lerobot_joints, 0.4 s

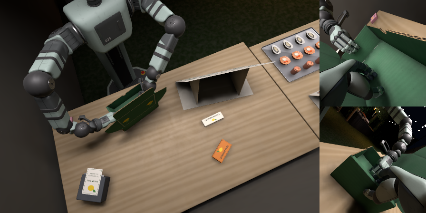R joints 119 30 -20 96 -61 -36 -93, 414 -257 838, 1 26 -96, 4 96 26, 11, tips 13 28 104, 18 52 105, 4 52 105, -10 53 102. L joints 97 3 57 88 20 -9 -87, 429 -120 795, -1 0 -100, -3 100 0, 27, tips 12 -19 105, 17 -58 106, 3 -60 106, -11 -59 102. Torso joints 690. Base. Camera 818 -199 1732, -32 18 -93, 63 78 -6
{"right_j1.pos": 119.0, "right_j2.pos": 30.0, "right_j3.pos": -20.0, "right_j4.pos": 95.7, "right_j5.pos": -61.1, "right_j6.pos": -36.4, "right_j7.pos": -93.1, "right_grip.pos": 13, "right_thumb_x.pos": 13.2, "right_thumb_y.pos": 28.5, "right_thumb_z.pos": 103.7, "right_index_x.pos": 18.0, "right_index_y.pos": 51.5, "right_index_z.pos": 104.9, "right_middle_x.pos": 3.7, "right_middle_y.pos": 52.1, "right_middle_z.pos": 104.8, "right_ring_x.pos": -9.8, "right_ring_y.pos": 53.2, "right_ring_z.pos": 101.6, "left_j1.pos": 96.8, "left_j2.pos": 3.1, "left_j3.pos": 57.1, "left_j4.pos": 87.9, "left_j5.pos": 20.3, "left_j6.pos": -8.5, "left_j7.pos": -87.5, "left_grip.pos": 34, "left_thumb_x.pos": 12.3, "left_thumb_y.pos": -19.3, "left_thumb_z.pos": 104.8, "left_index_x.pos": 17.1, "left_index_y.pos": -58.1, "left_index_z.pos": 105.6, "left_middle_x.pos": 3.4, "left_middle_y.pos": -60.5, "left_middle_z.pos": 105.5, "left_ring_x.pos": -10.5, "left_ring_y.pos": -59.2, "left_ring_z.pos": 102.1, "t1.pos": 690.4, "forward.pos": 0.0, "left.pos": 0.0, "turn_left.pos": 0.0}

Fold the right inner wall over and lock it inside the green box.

{"right_j1.pos": 123.9, "right_j2.pos": 17.3, "right_j3.pos": -24.5, "right_j4.pos": 103.6, "right_j5.pos": -52.3, "right_j6.pos": -27.7, "right_j7.pos": -94.4, "right_grip.pos": 1, "right_thumb_x.pos": 14.6, "right_thumb_y.pos": 36.4, "right_thumb_z.pos": 101.7, "right_index_x.pos": 17.1, "right_index_y.pos": 46.0, "right_index_z.pos": 103.1, "right_middle_x.pos": 3.7, "right_middle_y.pos": 48.9, "right_middle_z.pos": 103.3, "right_ring_x.pos": -9.8, "right_ring_y.pos": 51.7, "right_ring_z.pos": 101.3, "left_j1.pos": 96.0, "left_j2.pos": 2.6, "left_j3.pos": 56.5, "left_j4.pos": 86.9, "left_j5.pos": 20.5, "left_j6.pos": -8.8, "left_j7.pos": -87.8, "left_grip.pos": 31, "left_thumb_x.pos": 12.2, "left_thumb_y.pos": -21.4, "left_thumb_z.pos": 104.6, "left_index_x.pos": 18.1, "left_index_y.pos": -58.1, "left_index_z.pos": 104.5, "left_middle_x.pos": 3.4, "left_middle_y.pos": -60.5, "left_middle_z.pos": 106.5, "left_ring_x.pos": -10.5, "left_ring_y.pos": -59.1, "left_ring_z.pos": 102.3, "t1.pos": 689.5, "forward.pos": 0.0, "left.pos": -0.1, "turn_left.pos": 0.0}
